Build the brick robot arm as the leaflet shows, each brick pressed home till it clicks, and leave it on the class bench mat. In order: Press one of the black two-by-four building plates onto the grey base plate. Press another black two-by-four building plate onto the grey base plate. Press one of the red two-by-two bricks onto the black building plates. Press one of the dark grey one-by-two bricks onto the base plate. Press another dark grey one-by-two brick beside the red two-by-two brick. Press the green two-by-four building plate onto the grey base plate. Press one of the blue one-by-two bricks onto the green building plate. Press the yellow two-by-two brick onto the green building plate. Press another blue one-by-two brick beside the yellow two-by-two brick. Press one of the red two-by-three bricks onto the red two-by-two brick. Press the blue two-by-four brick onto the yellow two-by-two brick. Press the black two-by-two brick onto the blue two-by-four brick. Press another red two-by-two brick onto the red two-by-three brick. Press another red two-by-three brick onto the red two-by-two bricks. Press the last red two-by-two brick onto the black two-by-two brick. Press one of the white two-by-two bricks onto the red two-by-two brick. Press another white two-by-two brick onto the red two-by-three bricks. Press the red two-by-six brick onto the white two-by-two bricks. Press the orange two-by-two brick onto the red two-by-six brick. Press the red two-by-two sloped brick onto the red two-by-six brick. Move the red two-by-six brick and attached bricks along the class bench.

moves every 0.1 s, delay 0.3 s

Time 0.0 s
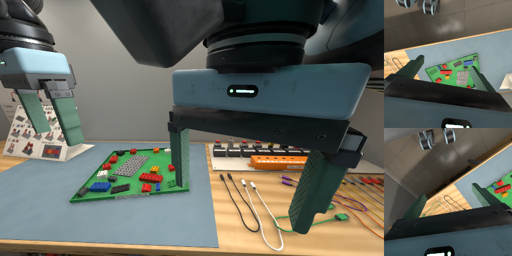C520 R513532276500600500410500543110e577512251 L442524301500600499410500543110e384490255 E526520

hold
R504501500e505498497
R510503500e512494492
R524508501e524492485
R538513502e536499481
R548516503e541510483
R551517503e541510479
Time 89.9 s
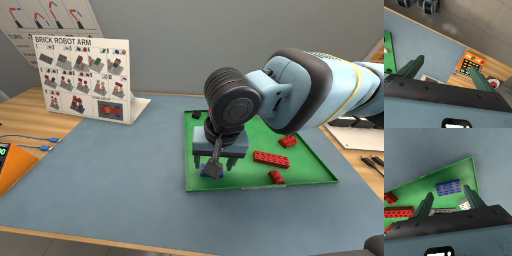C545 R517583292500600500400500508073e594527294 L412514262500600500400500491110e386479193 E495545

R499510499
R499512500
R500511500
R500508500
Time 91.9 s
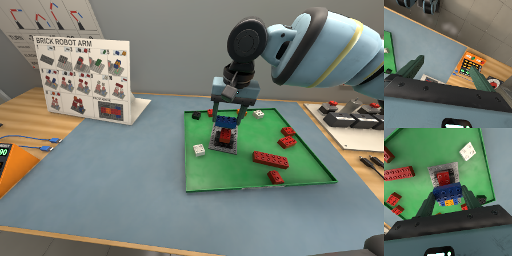C545 R532570330499600499403500523062e599525292 L412514262500600500400500491110e386479193 E495545

R501515509
R500510503
R499505500
R499503500
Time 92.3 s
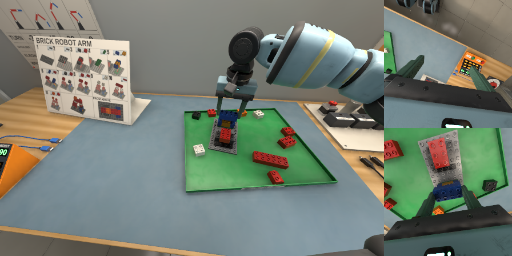C545 R536577339500600500403500525062e597528293 L412514262500600500400500491110e386479193 E495545

R500502500
hold
R500501500
hold
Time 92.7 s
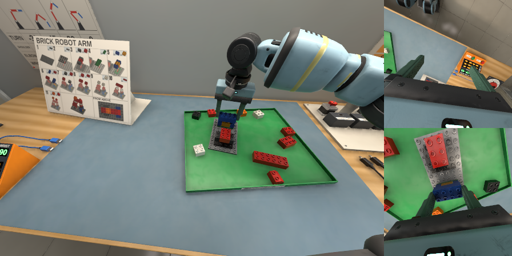C545 R536579340500600500403500525062e597529294 L412514262500600500400500491110e386479193 E495545

hold
hold
R500500501500501501500
R501501502
R501503503
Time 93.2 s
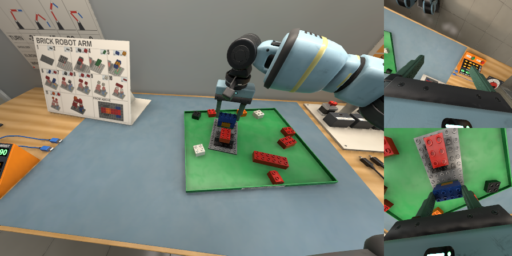C545 R536579340500600500403500525062e597529294 L412514263500600500400500491110e386479193 E495545

R501504503
R500503502
hold
R500501500
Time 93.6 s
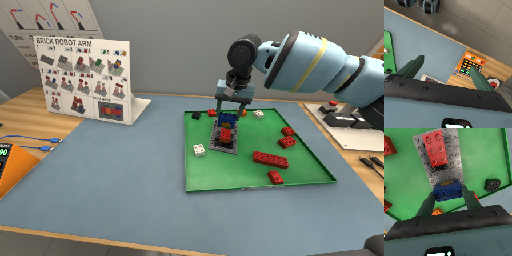C545 R536580341500600500403500526062e597530294 L412514263500600500400500491110e386479193 E495545

R501503500
R501509500
R500516500
R500518500
hold
